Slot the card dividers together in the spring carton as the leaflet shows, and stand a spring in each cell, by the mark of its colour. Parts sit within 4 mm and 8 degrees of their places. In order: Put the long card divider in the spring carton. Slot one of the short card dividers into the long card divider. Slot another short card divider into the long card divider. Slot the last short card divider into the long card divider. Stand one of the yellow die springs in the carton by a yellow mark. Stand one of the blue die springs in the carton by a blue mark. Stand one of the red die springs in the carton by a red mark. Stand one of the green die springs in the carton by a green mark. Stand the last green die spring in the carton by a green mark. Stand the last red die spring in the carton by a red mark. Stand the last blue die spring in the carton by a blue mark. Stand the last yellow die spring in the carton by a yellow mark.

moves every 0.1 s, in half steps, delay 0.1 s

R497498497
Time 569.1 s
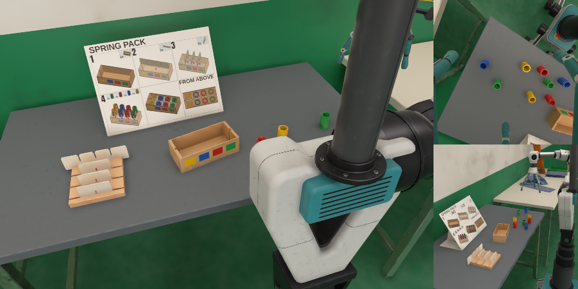C542 R600610444500600500404500472175t500404700i583548700m417548700e663540381

B500500503
B500500512
B500500524
B500500536
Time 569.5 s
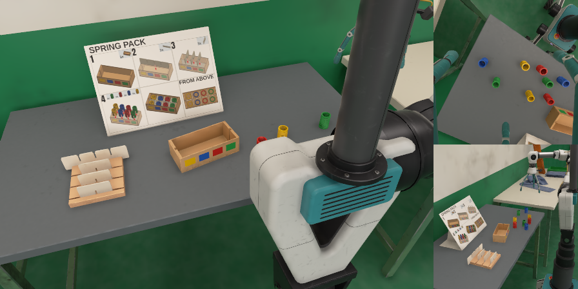C542 R596610446500600500405500468175t500404700i583548700m417548700e661540385

B500500546
R498496499 B500500555
B500500563
B500500570
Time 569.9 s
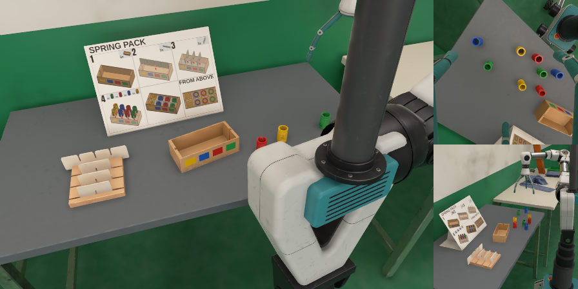C542 R576610453500600500412500453175t500404700i583548700m417548700e650540404

B500500574
B500500576
B500500576
B500500575
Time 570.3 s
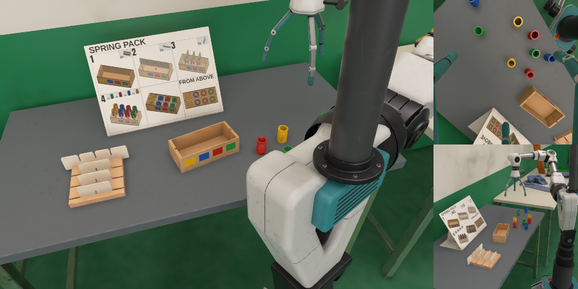C542 R546610458500600500425500434175t500404700i583548700m417548700e629540427

B500500572
B500500566
B500500558
B500500550
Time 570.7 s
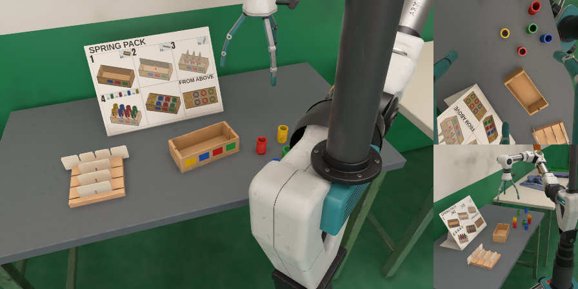C542 R519610456500600500440500420175t500404700i583548700m417548700e607540443

B500500540
B500500529
B500500517
hold
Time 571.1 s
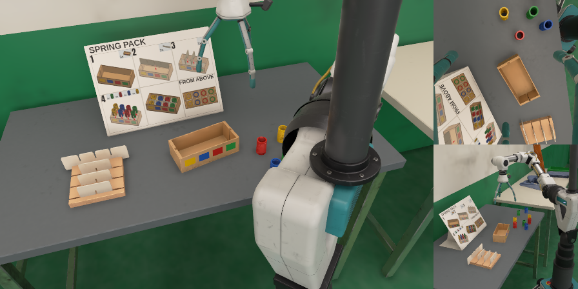C542 R507610454500600500447500415175t500404700i583548700m417548700e596540449

hold
R513514501t500501500i499500500m501500500 B500500500
R524532507t500507500i494497500m506497500
R543558517t500512500i490494500m510494500
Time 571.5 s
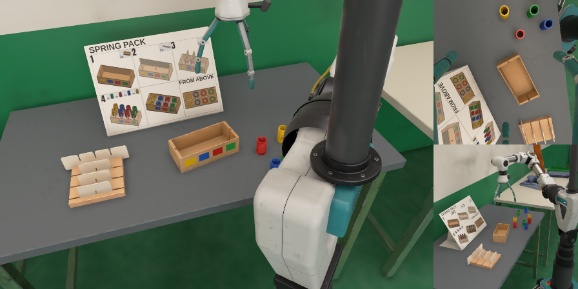C542 R508613454500600500447500415174t500407700i581547700m419547700e597543450

R557576524t500511500i490494500m510494500
R563590524t500511500i491494500m509494500
R563596524t500511500i491495500m509495500e562590500
R555602522502498500500t500511500i491495500m509495500
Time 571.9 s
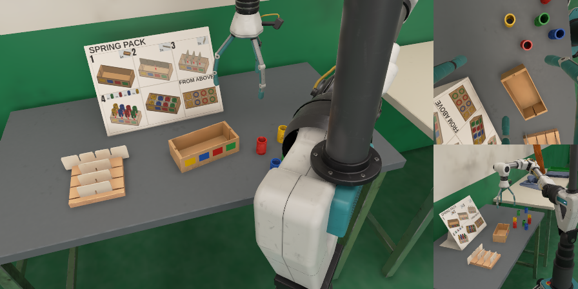C542 R519628459499600499447499415142t500423700i567539700m433539700e608561452

R541602517501494498500t500511500i491495500m510495500
R497588505501490498500t500511500i490495500m510495500
R449564492501484498500t500511500i490495500m510494500e456594558
R424540483502482500500t500511500i490494500m509494500e430654576
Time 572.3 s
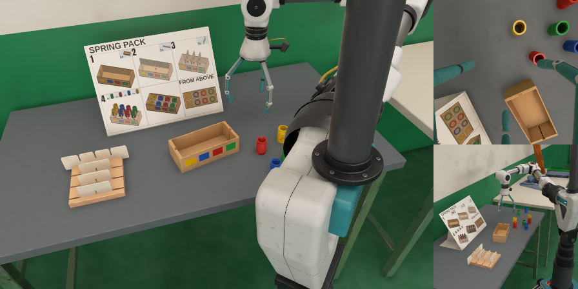C542 R520644461500600500453500412113t500438700i555532700m446532700e608569455

R430518482500486500500t500511500i490494500m510494500
R443504483500490500500t500511500i490494500m510494500
R446498482500492500500t500512500i490494500m510494500
R438498480502490500500t500512500i490494500m510494500
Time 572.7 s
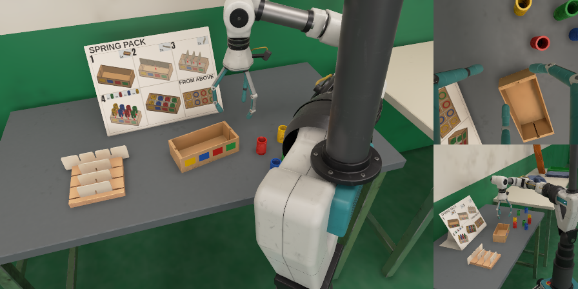C542 R509647458500600499460499408083t500453700i542524700m458524700e592603465

R420498474502486500500t500512500i490494500m510494500e396562522
R400498468502482500500t500512500i490494500m511494500e387526525
R385498465502480500500t500513500i489494500m511494500e382502524
R379498465502480500500t500513500i489494500m511494500e379496518
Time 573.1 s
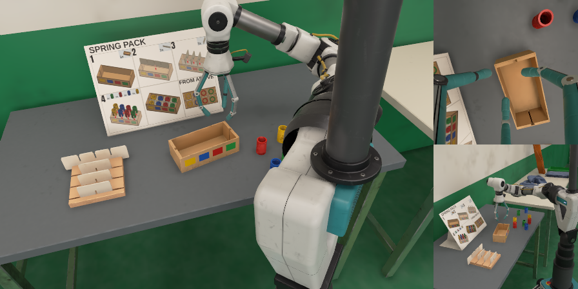C542 R492647454500600500469500405051t500470700i529517700m472516700e570612469

R376498463500478502500t500513500i489494500m511494500e381488511
R376498463500478502500t500506500i490494500m510494500e388476506
R378498463500478502500t500504500i495497500m505497500e396462502
R379498465500480502500t500504499i497498499m503498499e401450499
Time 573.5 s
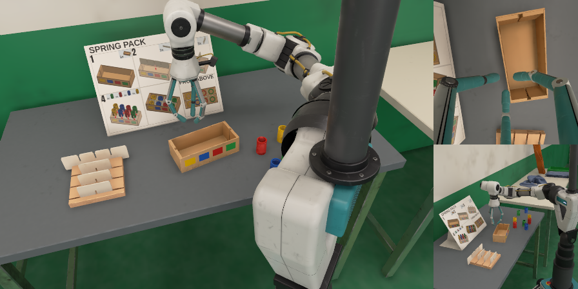C542 R470648448501600500482500402025t500481700i516510700m484509700e548608470

R379500465500480502500t500501500i499499500m501499500e402444494
R377500465500478502500i499499500e403440488
R378500463500478502500e403450480
R379498465501478504500e399466470
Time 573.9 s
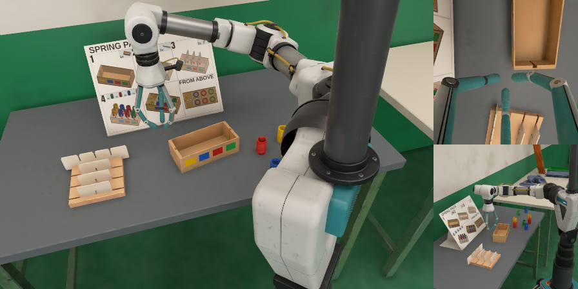C542 R448648442501600500496500400022t500483700i515509700m485509700e528598468

R378498463501480504500
R377500465500480502500
R376500463500480502500
R378500463500478502500
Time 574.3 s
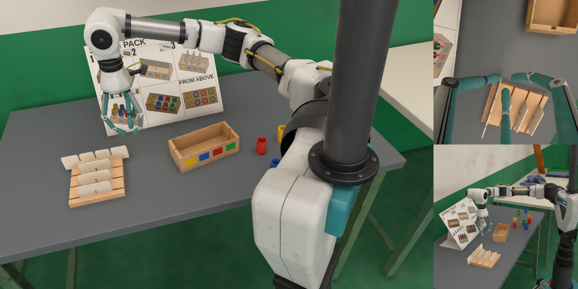C542 R425648435501600500508500400022t500483700i515509700m485508700e508595459

R380504462500478502500
R381510464501478504500
R392528468501482504500
R409542472503484503500
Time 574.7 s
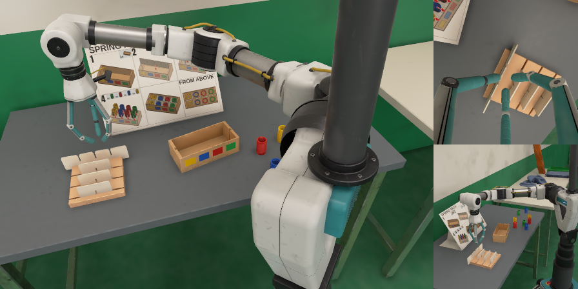C542 R404651429501600499522499402022t500483700i515509700m485508700e490593445

R441548483502490501500
R469544489
R489528496500498502500
R500512498
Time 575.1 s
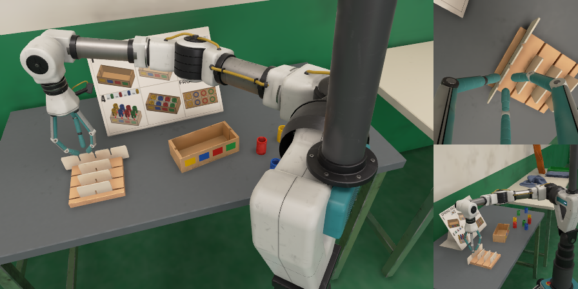C542 R395659427501600500526500403022t500483700i515509700m485508700e483595438

hold
hold
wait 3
R503496495
R503494493
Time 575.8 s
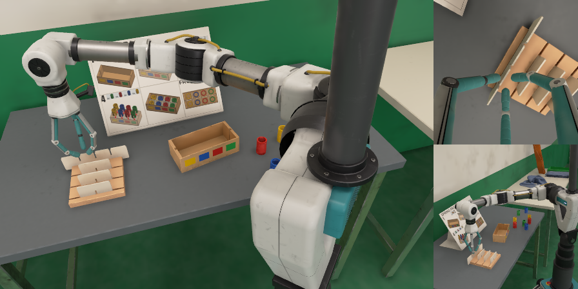C542 R395659427500600500526500404022t500483700i515509700m485508700e484595439

hold
hold
hold
hold
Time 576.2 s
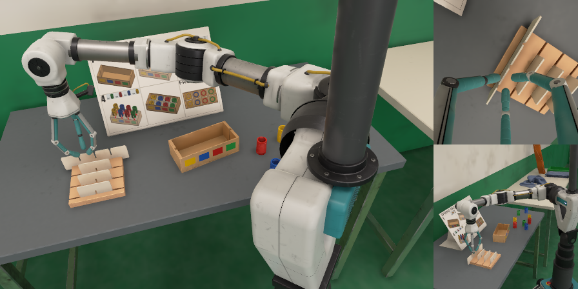C542 R396659427500600500526500404022t500483700i515509700m485508700e484595439

R502504501
R505512505
R506520507
R505522503
R504522499
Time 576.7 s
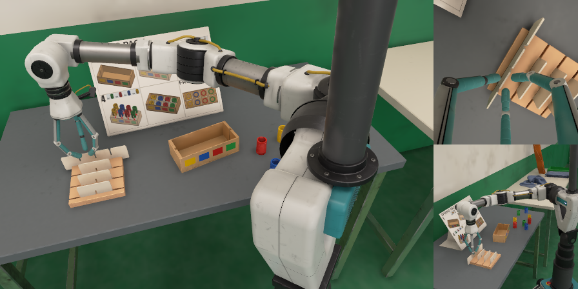C542 R396662428500600500526500404022t500483700i515509700m485508700e485597440

R503520497
R501514498
hold
hold
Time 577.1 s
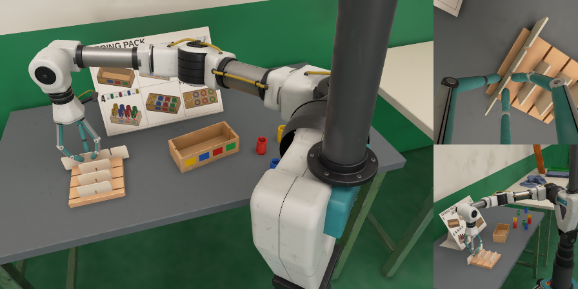C542 R396665428500600500526500404022t500483700i515509700m485508700e485599440

Rt500504500i497499500m503498500
Rt500506500i495497500m505497500
Rt500506500m505497500
Rt500506500i495497500m505497500
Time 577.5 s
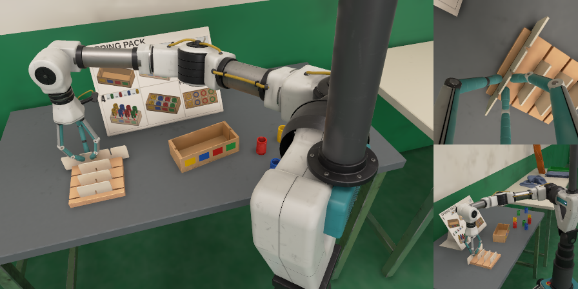C542 R396665428500600500526500404012t500488700i511506700m489506700e485599440

Rt500506500i495497500m505497500
Rt500506500i495497500m505497500
Rt500501499i495497499m501500499
Rt500500499i495496499
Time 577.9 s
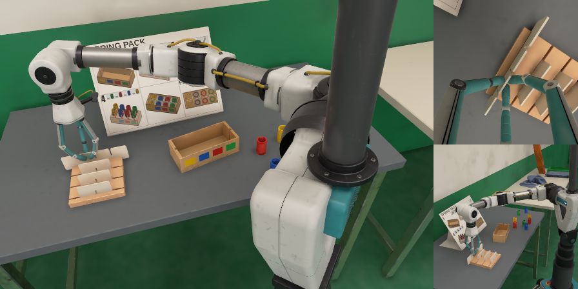C542 R396665428500600500526500404004t500492701i507505700m493505700e485599440

Rt500511496i491493496m511493495
Rt500519493i482489491m520488491
Rt500524490i475485486m526484487
hold
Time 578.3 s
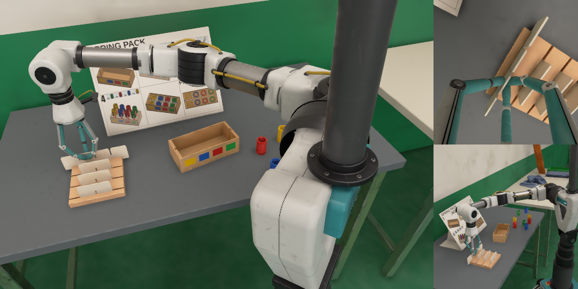C542 R396665428500600500526500404000t500494699i504504699m496504699e485599440

R501494498
R501478498i477484487
R503456497
R512426497
